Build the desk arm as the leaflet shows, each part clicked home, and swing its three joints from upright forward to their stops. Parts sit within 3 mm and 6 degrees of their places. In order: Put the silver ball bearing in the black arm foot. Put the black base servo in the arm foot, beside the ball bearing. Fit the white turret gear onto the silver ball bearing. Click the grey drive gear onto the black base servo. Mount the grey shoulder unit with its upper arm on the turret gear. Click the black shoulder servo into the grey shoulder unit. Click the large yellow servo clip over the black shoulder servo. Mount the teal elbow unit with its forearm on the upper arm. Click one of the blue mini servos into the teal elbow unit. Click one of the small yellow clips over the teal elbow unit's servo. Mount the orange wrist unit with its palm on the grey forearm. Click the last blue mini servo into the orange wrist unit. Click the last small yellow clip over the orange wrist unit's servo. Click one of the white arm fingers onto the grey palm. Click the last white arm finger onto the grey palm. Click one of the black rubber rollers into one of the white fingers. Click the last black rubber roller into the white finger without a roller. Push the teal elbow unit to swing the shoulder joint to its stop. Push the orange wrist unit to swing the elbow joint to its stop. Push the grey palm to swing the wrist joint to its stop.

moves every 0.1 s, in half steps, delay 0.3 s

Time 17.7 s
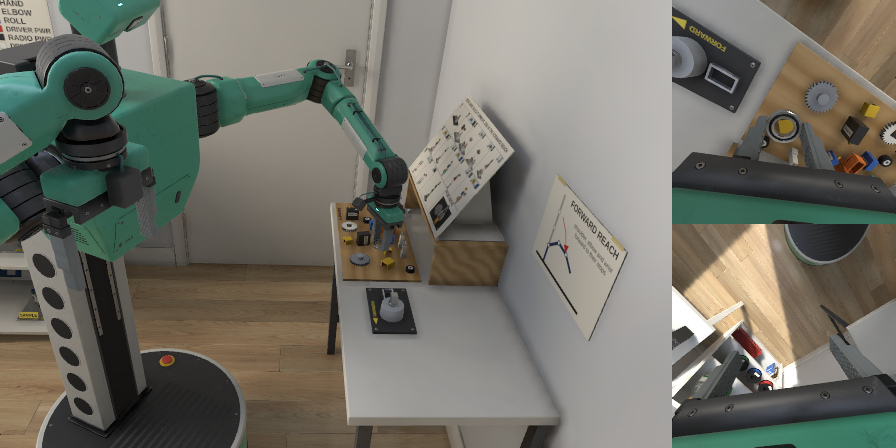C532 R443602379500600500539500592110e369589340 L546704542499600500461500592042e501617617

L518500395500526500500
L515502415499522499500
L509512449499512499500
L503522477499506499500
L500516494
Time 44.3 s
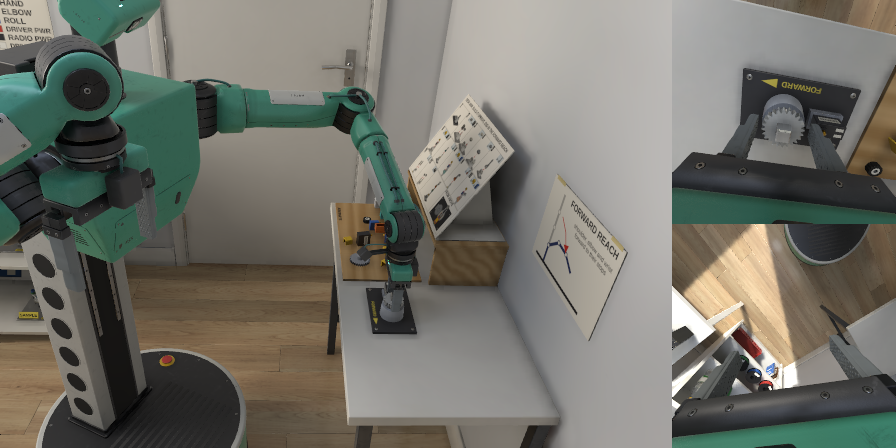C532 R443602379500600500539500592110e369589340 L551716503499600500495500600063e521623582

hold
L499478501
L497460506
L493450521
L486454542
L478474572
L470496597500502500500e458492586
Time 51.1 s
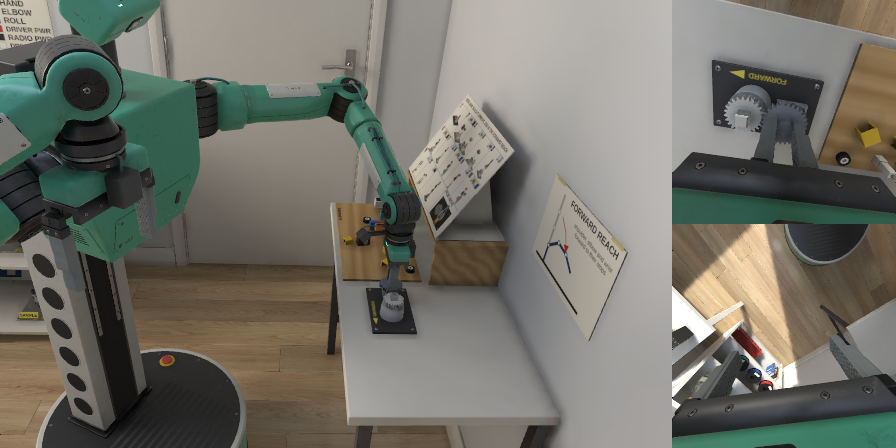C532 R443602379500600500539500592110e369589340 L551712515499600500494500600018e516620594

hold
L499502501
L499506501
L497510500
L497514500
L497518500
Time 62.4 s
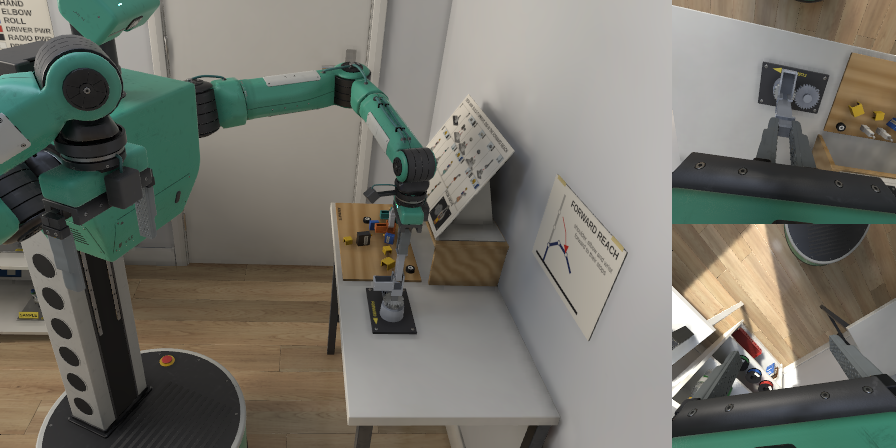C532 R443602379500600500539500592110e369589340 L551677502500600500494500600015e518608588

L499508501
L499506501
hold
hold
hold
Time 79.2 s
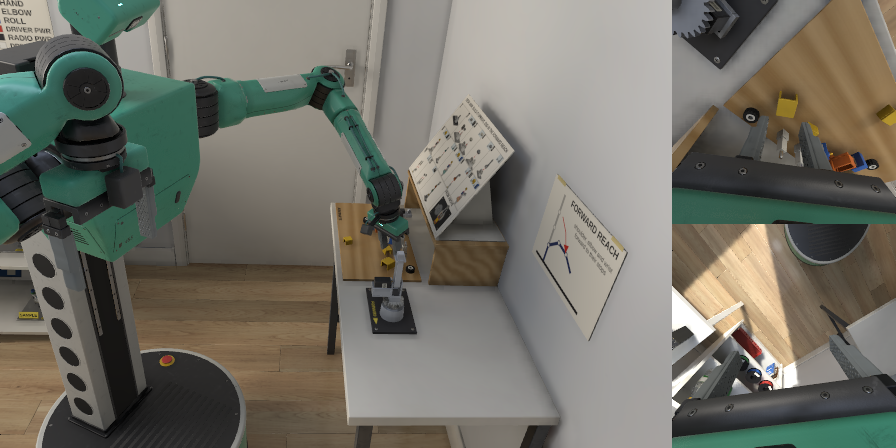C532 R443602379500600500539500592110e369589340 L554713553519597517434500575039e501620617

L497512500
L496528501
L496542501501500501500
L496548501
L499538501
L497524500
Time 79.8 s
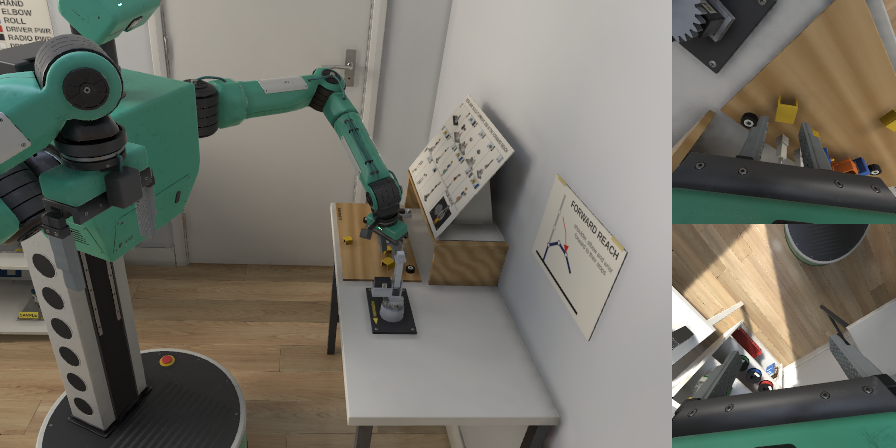C532 R443602379500600500539500592110e369589340 L554718553519597517434500575039e501622616

L499510501
hold
hold
hold
L497498500500500500461
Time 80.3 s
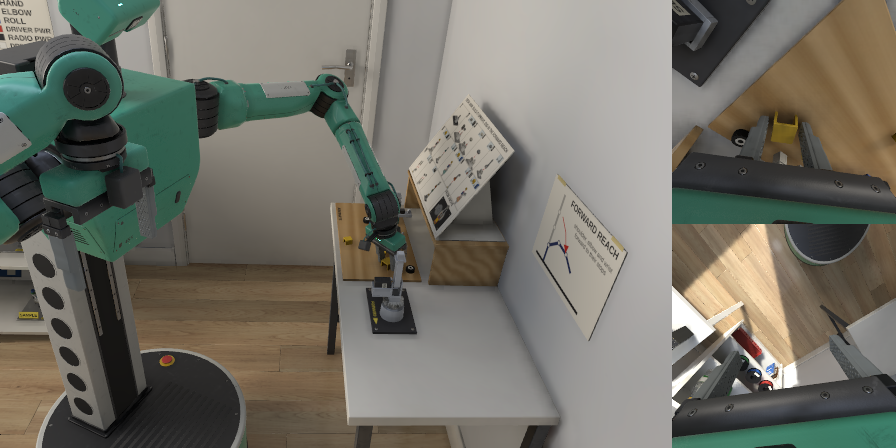C532 R443602379500600500539500592110e369589340 L554725553519597517434499575039e503625613

hold
hold
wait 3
L500476500
L499456499
L494446494500502500500e496478507
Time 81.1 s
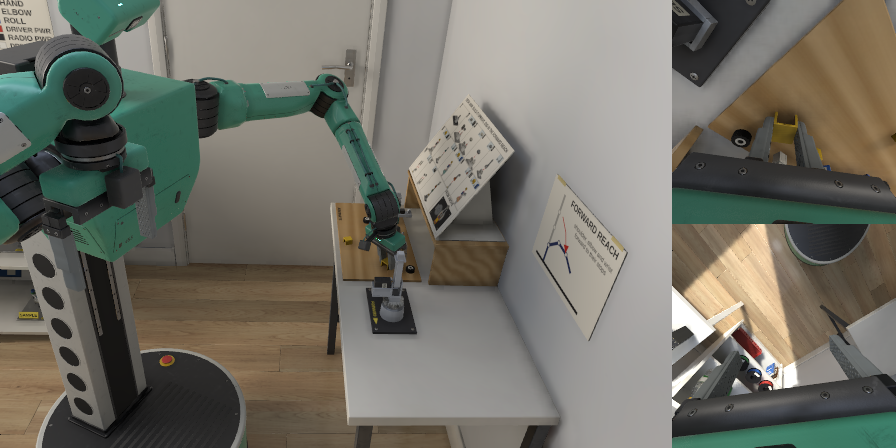C532 R443602379500600500539500592110e369589340 L554725553519597517434499575026e503625613

L490446484500506500500e499476504
L483450463501512501500
L473456442503520503500
L468450419506530503500
L462442402506536503500e538482451
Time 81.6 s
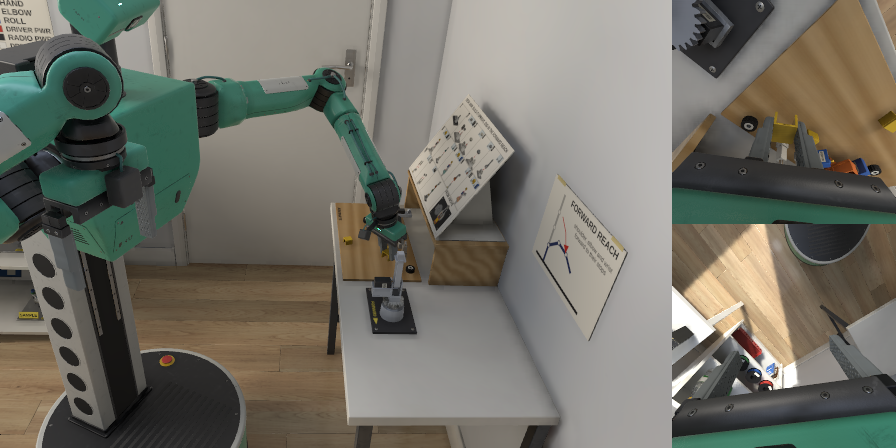C532 R443602379500600500539500592110e369589340 L553715551519597517435500576026e502621616

L462440394506540503500e544478439
L467442389506540503500e546476430
L477448388506542503500e549474415
L487456390507542501500
L501472407506536500500
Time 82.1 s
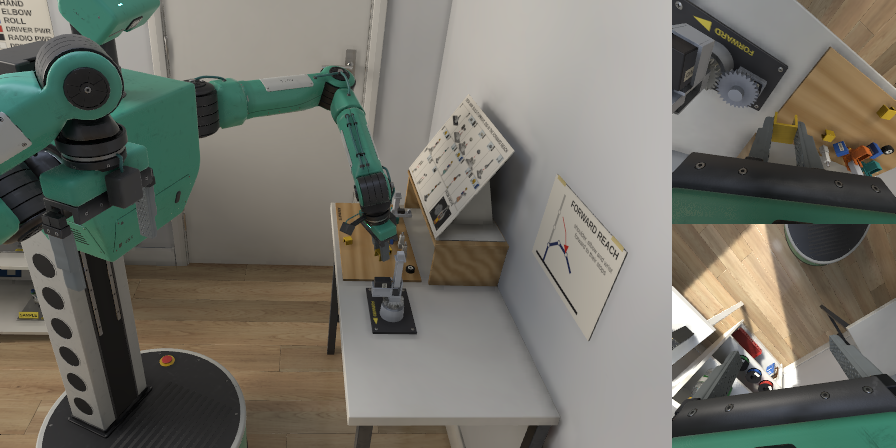C532 R443602379500600500539500592110e369589340 L544701529522596515459495591026e509617606

L510492434504526501500
L510510465501514501500
L504524490
L501518501
L500506503
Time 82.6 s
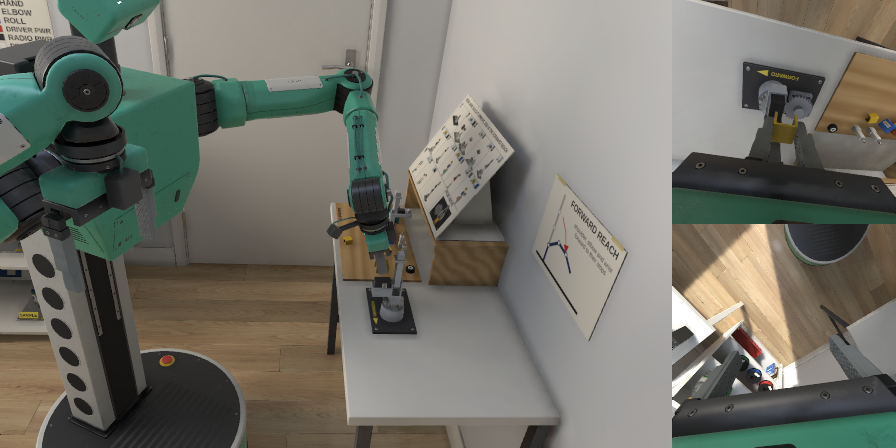C532 R443602378500600500539500592110e369588339 L542692503525596513492489599026e520612585

hold
hold
L499498501
hold
hold
L499498504
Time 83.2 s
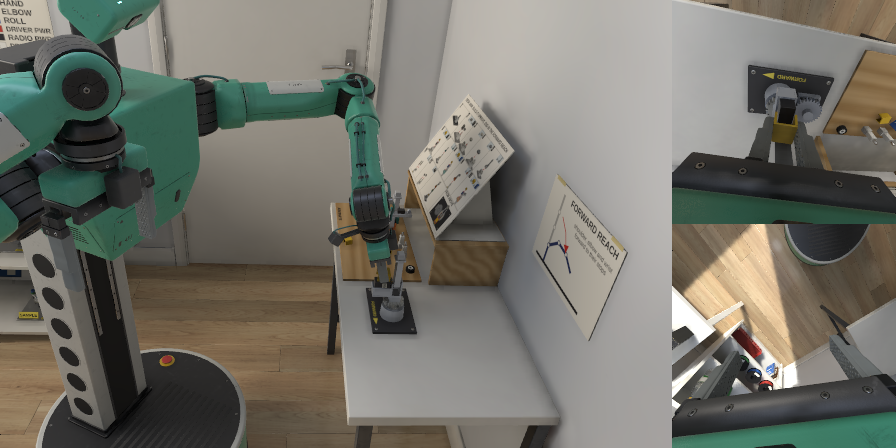C532 R443602379500600500539500592110e369588340 L543696502525596512494489599026e520614583

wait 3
L499502501
L499506501
L499508501499502499500
L499506501
L497502506
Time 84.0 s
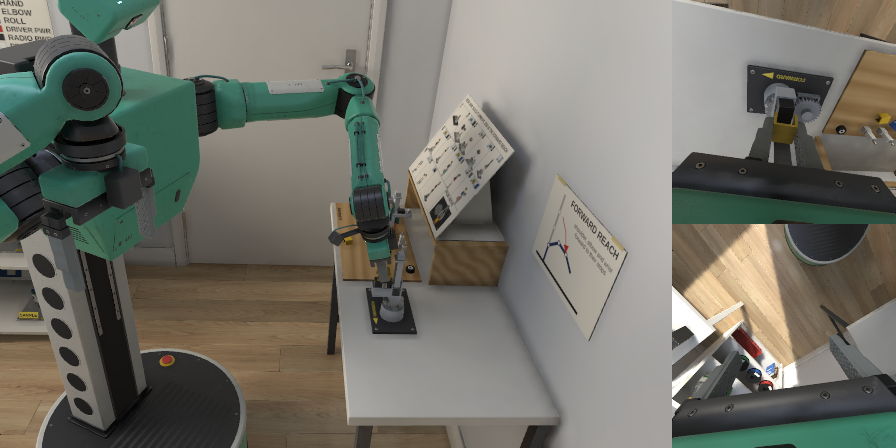C532 R443602379500600500539500592110e369588340 L543696502525596512494489599026e520614584

L497500508
L497500508
L499502507
L499504507
L499506504499500501500
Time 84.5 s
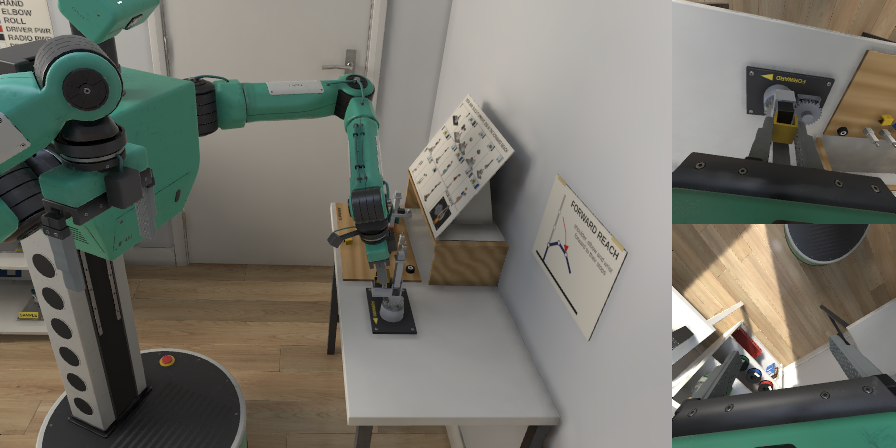C532 R443602379500600500539500592110e369588340 L543698502525596511495490599026e520615584

Re501500501 L499506504489498500500e494502514
L499506504482498498500
L499502504487500499500
hold
L500500503500500500500
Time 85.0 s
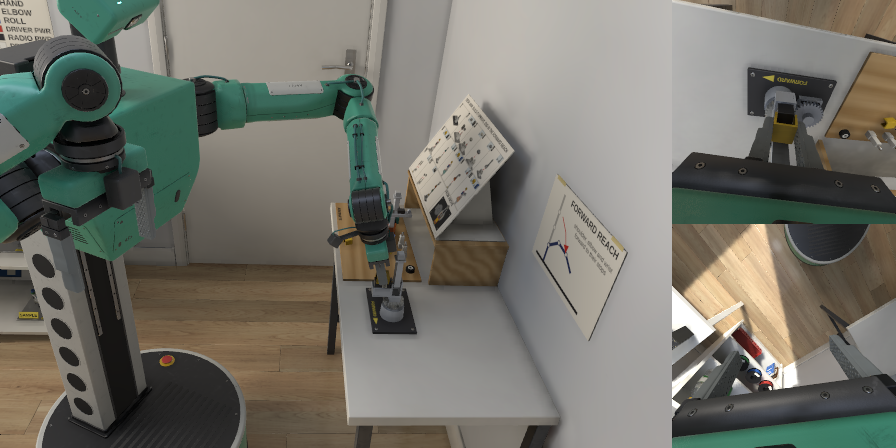C532 R443602378500600500539500592110e369588340 L543699502525596508495494600026e519616586

hold
hold
L499508501
L499518501
L499522501
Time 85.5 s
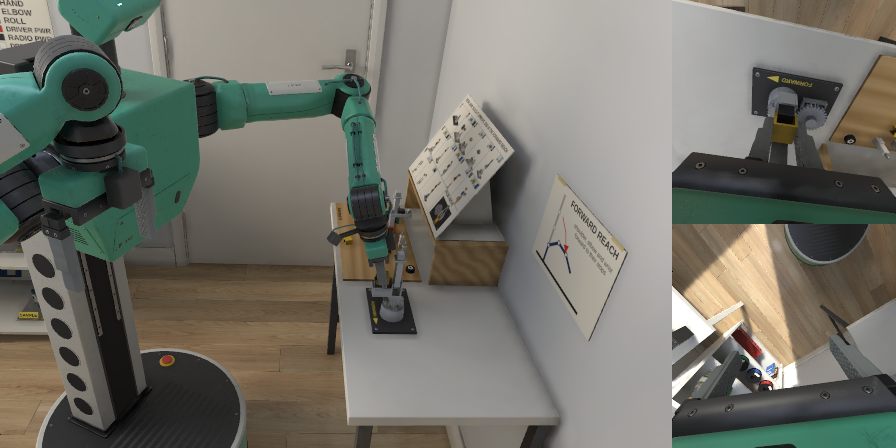C532 R443602378500600500539500592110e369588340 L543699503526597502495500600026e518616590

L499518501
L497518503
L497522503
hold
L497520503
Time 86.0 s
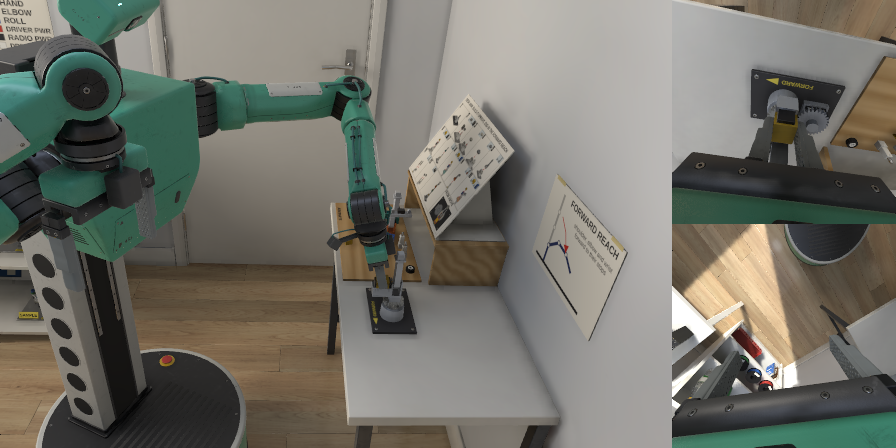C532 R442602379500600500539500592110e369588340 L543702502526597502495500600026e518618589

L497508503
L497496503
L497492503
hold
hold
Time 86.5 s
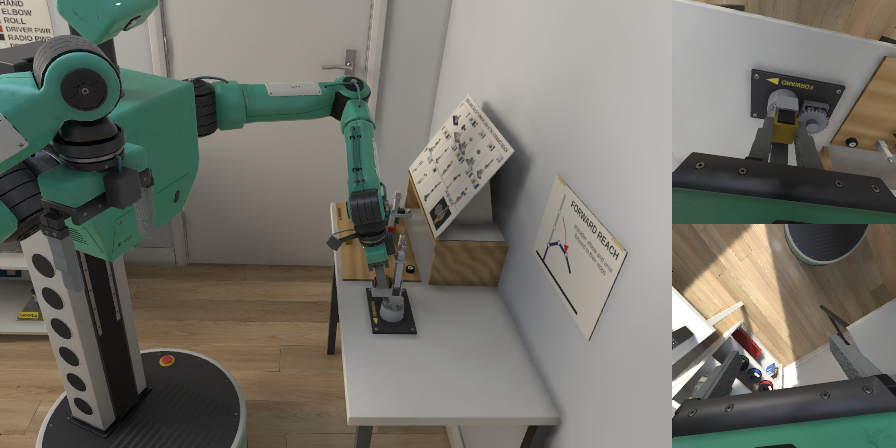C532 R442602379500600500539500592110e369588340 L543702502526596502495500600026e518618589

hold
L499494501500500500513
L499498501
hold
hold
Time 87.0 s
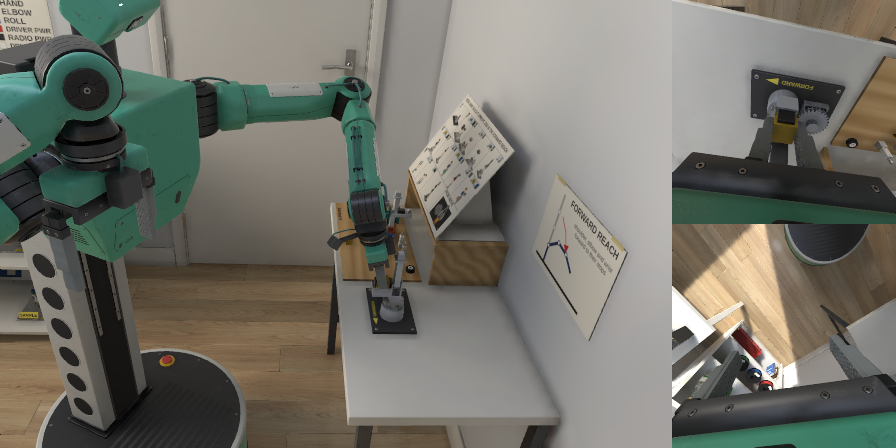C532 R443602379500600500539500592110e369588340 L543702502526597502495500600026e518618589

hold
hold
hold
L499478501
Re503500500 L497458503e499476504
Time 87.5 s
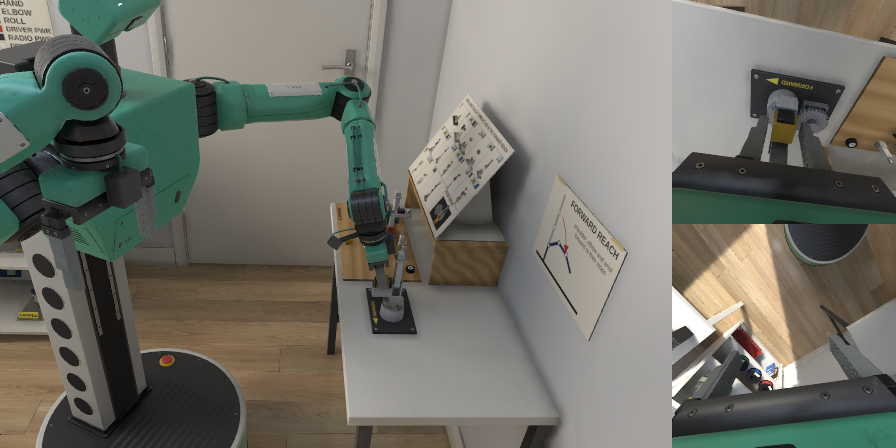C532 R443602379500600500539500592110e369588340 L543702503526597502495500600039e518618589

L497448506
L497454514
L494472540500500503500
L494490571500500506500
L498498600499500507500
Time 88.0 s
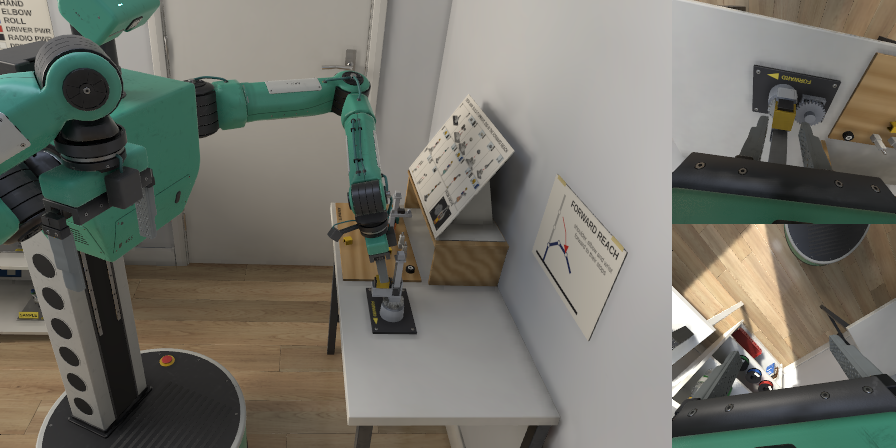C532 R443602379500600500539500592110e369588340 L543695503526597502495500600039e518614591

L504500620499500507500e439500592
L508502627500500508500e430502594
L512500626500500508500e427504586
L518500626500498508500e427506577
L520500626500498508500e430506563
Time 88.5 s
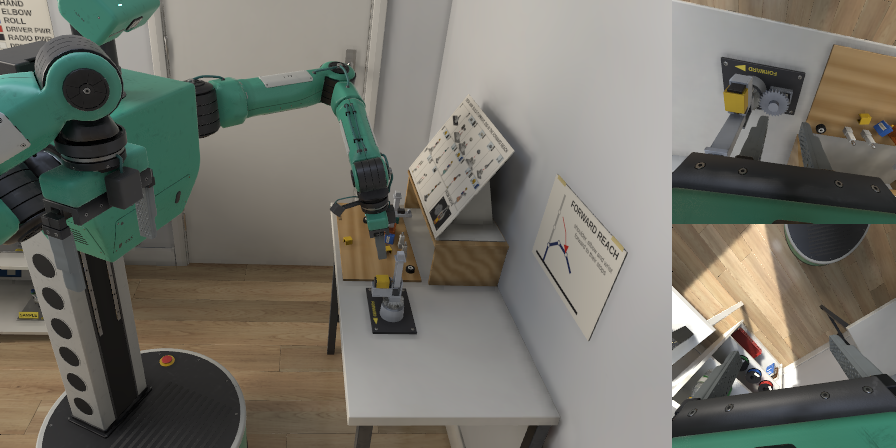C532 R443602379500600500539500592110e369589340 L543692523521598501495500600039e507613609

L522502627501500510500
L525500625500500508500
L526500626501500507500
L528500625501500507500
L529498623500500508500
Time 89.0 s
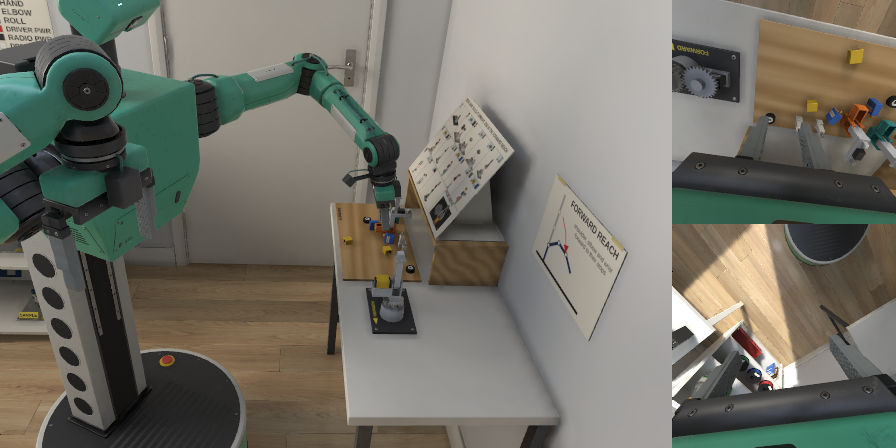C532 R443602379500600500539500592110e369589340 L548692557513599500495500600039e487615630

L529498623500498508500
L530500622501498507500
L529500618501500507500
L525500599501500507500
L519502579501500504500
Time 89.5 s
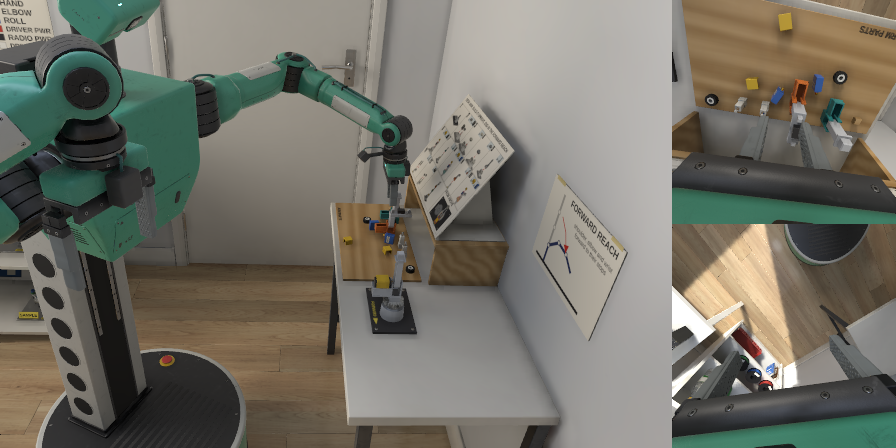C532 R443602379500600500539500592110e369588340 L556692590505600499494501600039e475617638

L511512548
L506520523501500501500
L501516507
hold
hold
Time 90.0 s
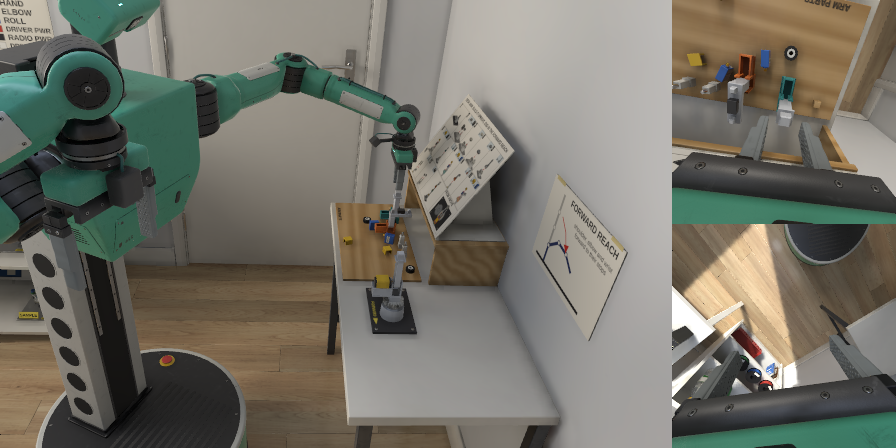C532 R443602379500600500539500592110e369588340 L563694614500600499494501600039e475618638

hold
hold
hold
L499496496
hold
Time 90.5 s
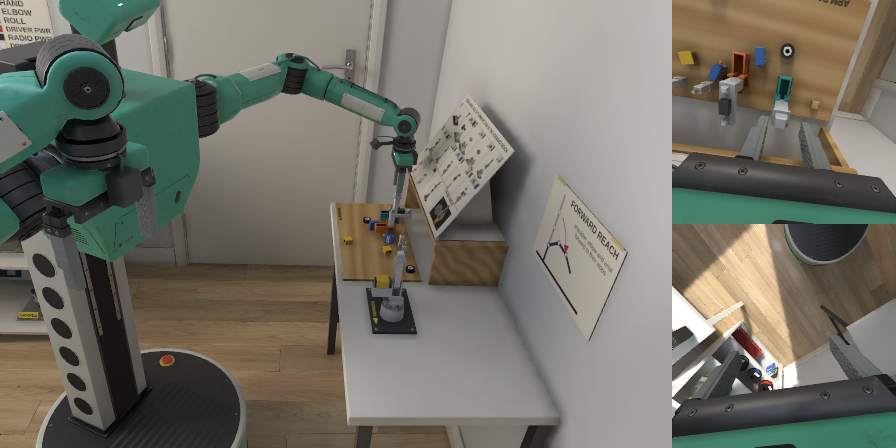C532 R443602379500600500539500592110e369588340 L563697615499600500494500600039e476618637

hold
hold
L500510497500500500489
L501524496e516498493
L501526496e516498493
L500518497e511498494
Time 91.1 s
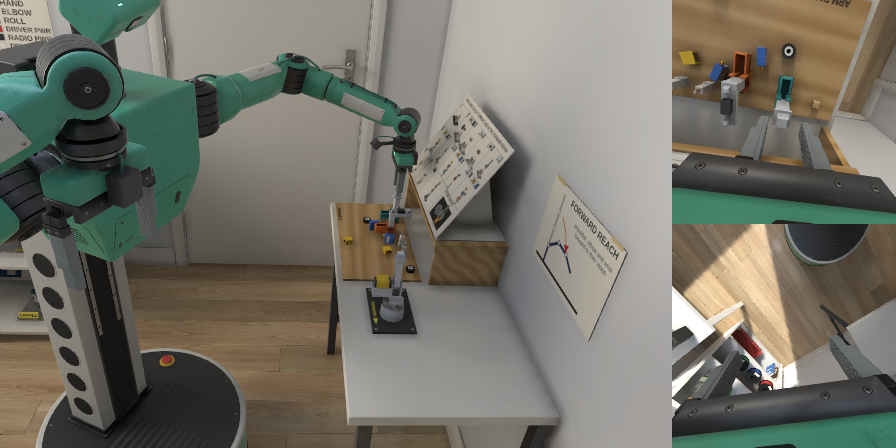C532 R443602379500600500539500592110e369588340 L563696615499600500494500600039e476618637

L499508499
hold
L497498500
hold
hold
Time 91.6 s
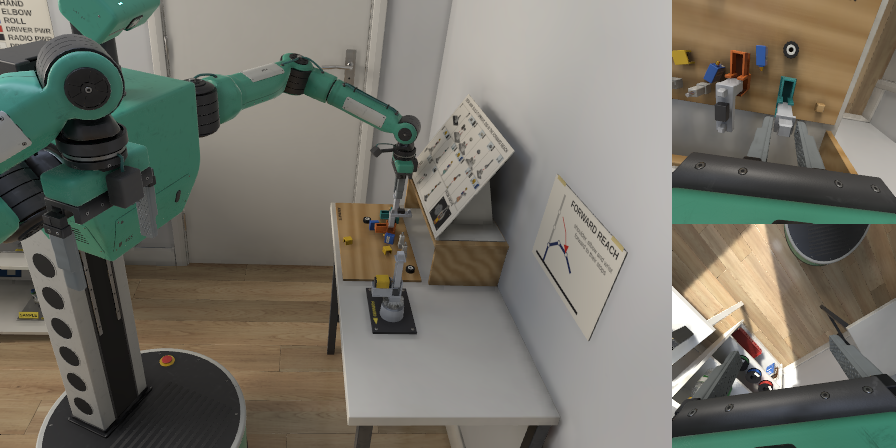C532 R443602379500600500539500592110e369588340 L564702614499600500494500600028e478618636

hold
L497498500499500499472
hold
hold
hold
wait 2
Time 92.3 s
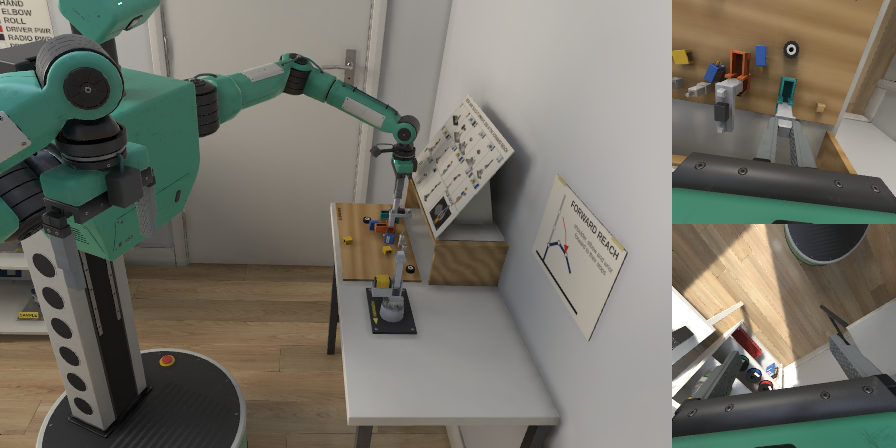C532 R443602379500600500539500592110e369588340 L564702614500600499494501600015e478618636

L499482499
L499462499
L499436499
L497414497
L497400489
L496402479
L495424460
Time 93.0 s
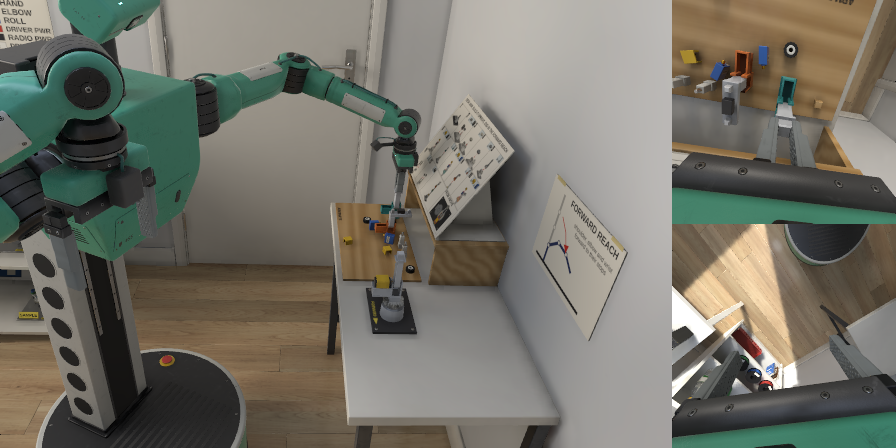C532 R443602379500600500539500592110e369588340 L564695614500600499494501600015e476617637

L493450442
L489460415
L487460392
Re503502500 L485458383e538480476
L484458378
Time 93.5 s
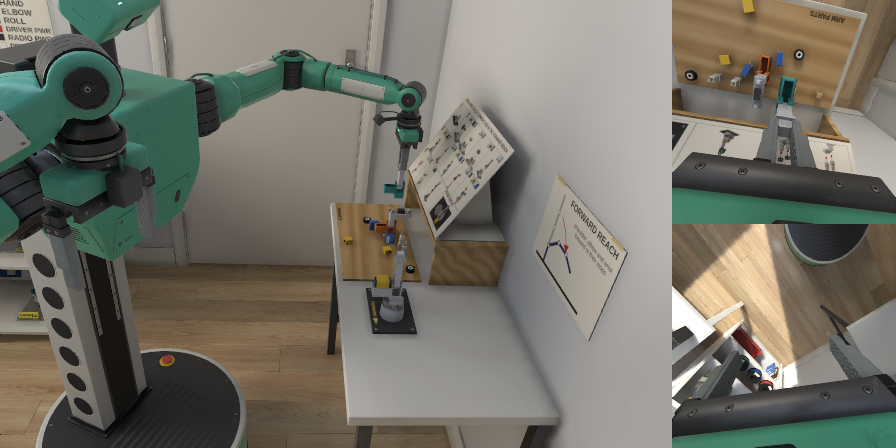C532 R443602379500600500539500592110e369588340 L563674606500600499495501600015e475616638

L485456377
L485462377
L485464377
L484466375e557470447
L484468375
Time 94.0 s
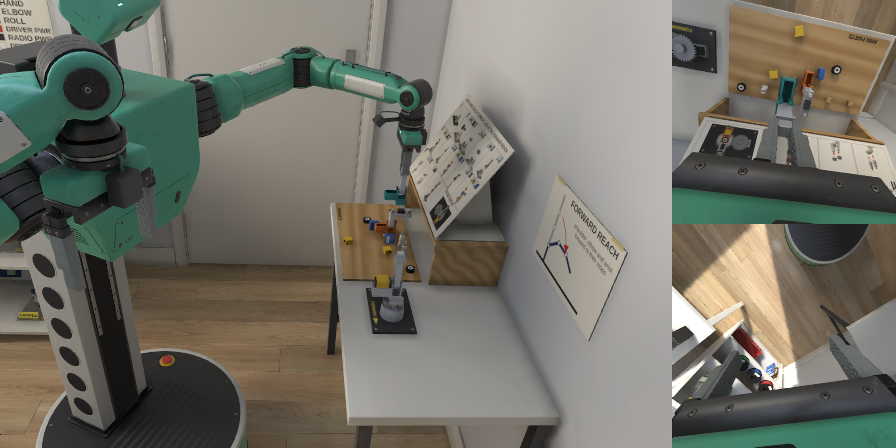C532 R443602379500600500539500592110e369588340 L559663575500600500495500600015e485611631

L485468377
L485472374
L484476375
L485478377e554470418
L487480384e547470420
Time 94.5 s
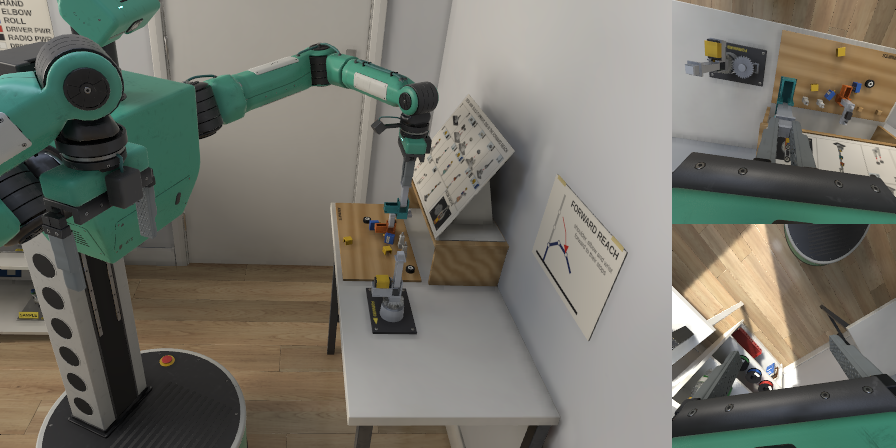C532 R443602379500600500539500592110e369589340 L556655542500600500495500600015e500604617

L488484405
L489492432
L493506462
L496520484497500500500
L499516499
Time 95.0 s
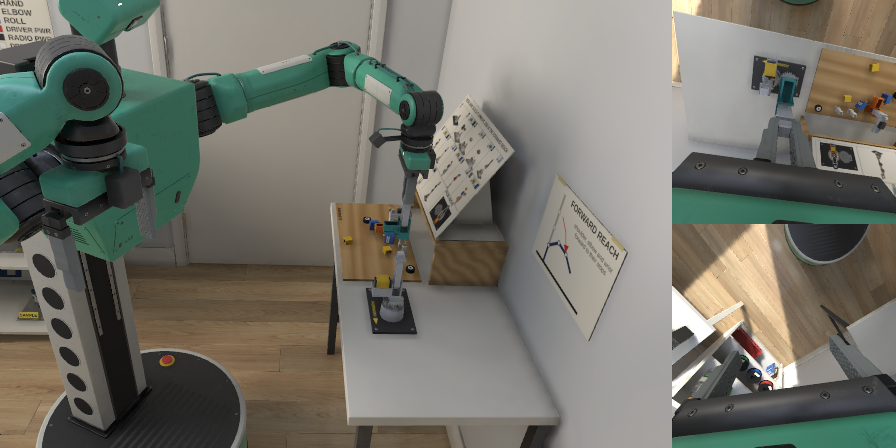C532 R443602379500600500539500592110e369588340 L552650511500600501495499600015e513597596

hold
hold
hold
hold
L497500503
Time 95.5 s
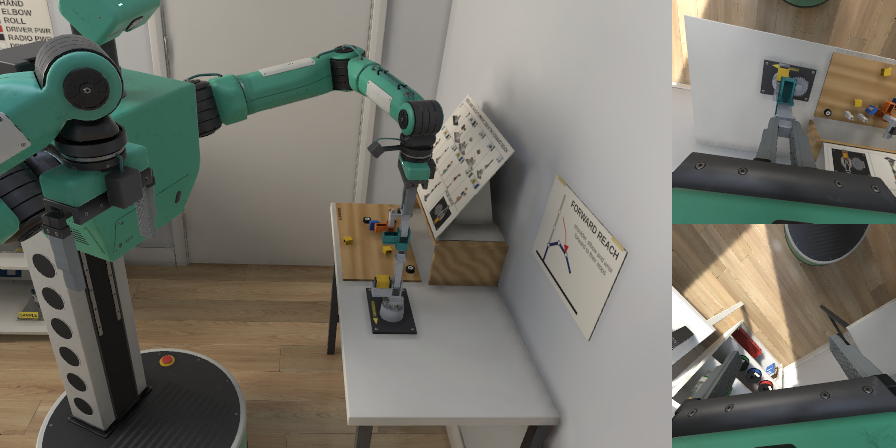C532 R443602379500600500539500592110e369588340 L551653505499600499495501600015e515598592

L499500504
L499500504
hold
hold
L497498491
L497500483
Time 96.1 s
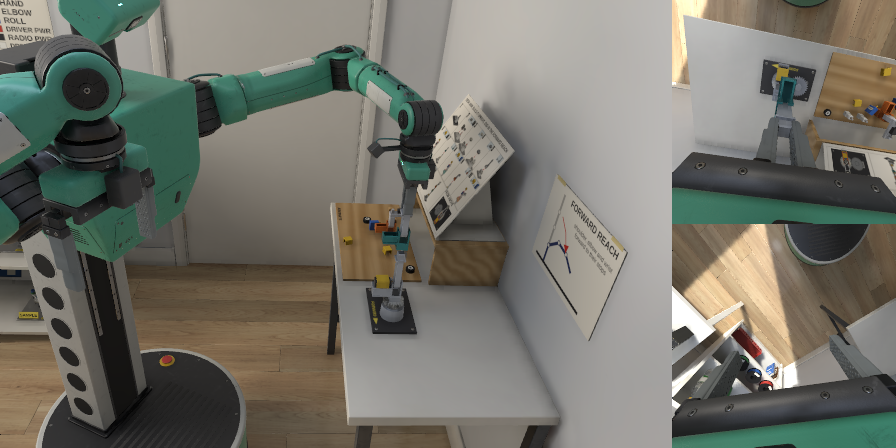C532 R443602379500600500539500592110e369588340 L551653506499600499495501600015e515599592

L499502484501500499500
L499504493
L499504499500500500500
L499506501
L499510501
L499510501
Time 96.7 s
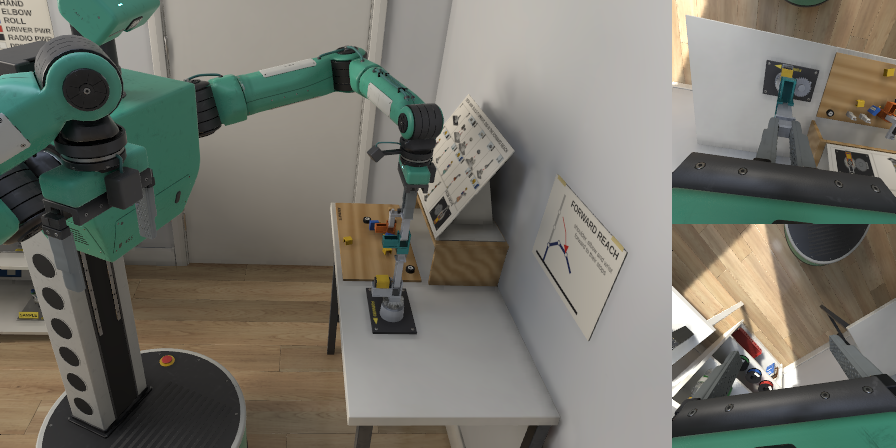C532 R443602378500600500539500592110e369588340 L551654503500600500494500600015e516599590

L499506501
hold
hold
hold
L497506503
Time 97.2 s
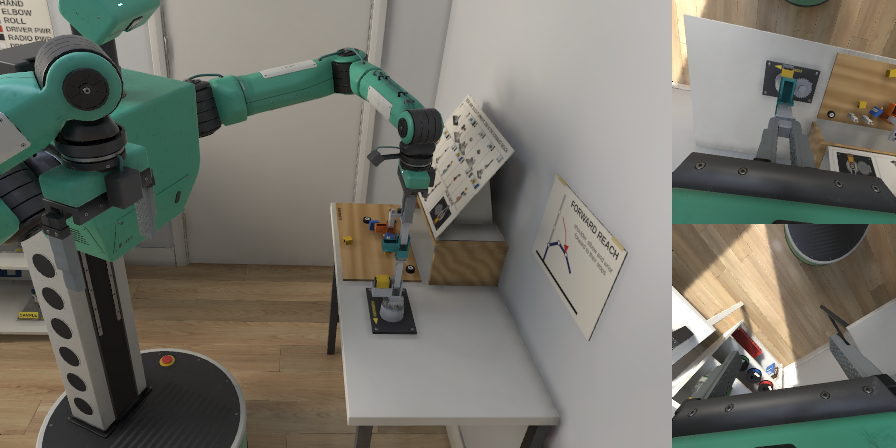C532 R443602379500600500539500592110e369588340 L551656503500600500494500600015e516600590

L497514503
L497518503e503502494
L499514501
L499520501
L500524503
hold
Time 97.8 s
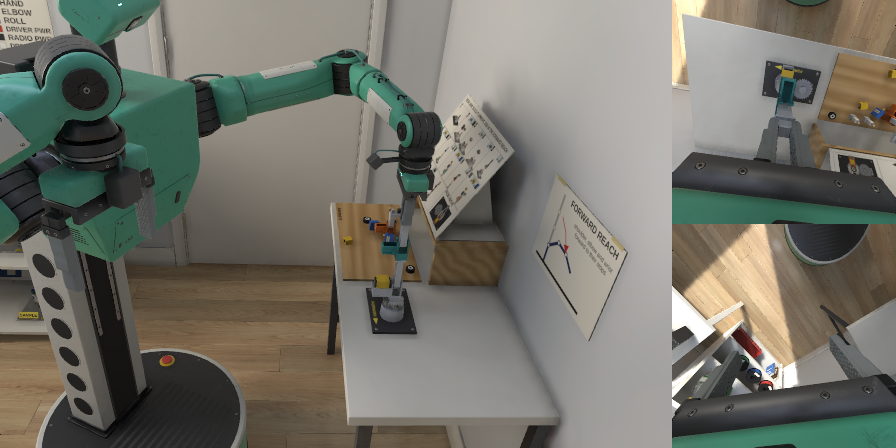C532 R442602379500600500539500592110e369588340 L551658503500600500494500600015e516600590

L499520504
L499508504
L497496503
L497492503
hold
hold
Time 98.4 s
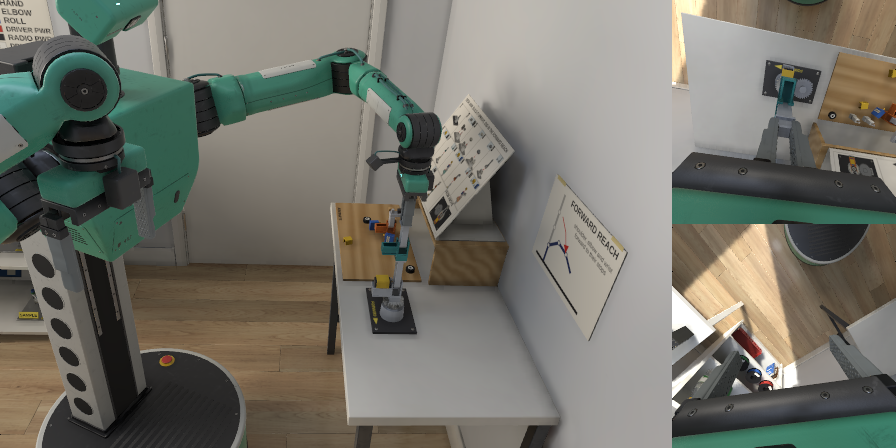C532 R442602378500600500539500592110e369588340 L551658503500600500494500600015e517600590

hold
L497494503500500500510
L496496501500500500508
L496498501
hold
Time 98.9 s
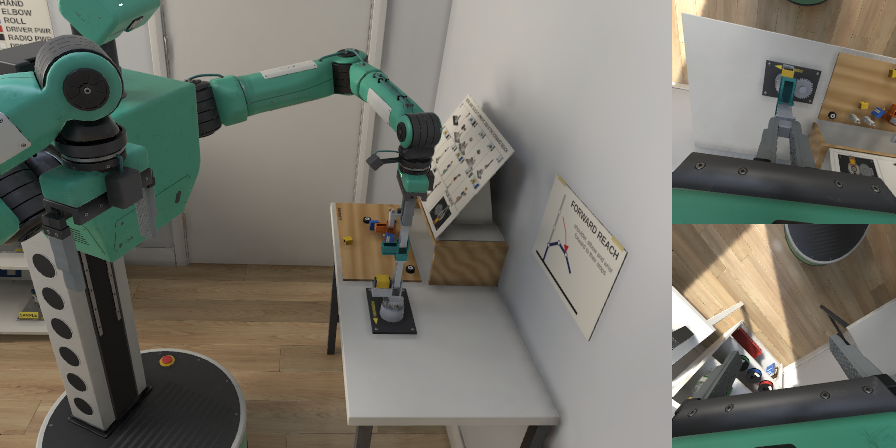C532 R443602379500600500539500592110e369588340 L551658503500600500494500600015e516600590

hold
hold
hold
L499498501
hold
